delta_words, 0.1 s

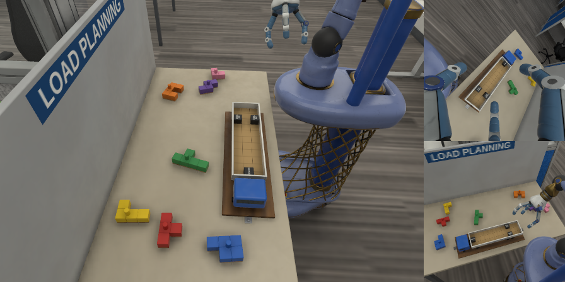R 241 404 838, 6 73 -68, -97 -12 -22, 103, tips 0 -63 147, 50 29 147, -50 29 147. Base. Camera 803, 1 72 69, 100 -1 0

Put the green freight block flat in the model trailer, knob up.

R left 32 down 30 near 19 tipaway 8 ccw 5 tipleft 3 close 17t500508500i491494500m509494500 B500500500
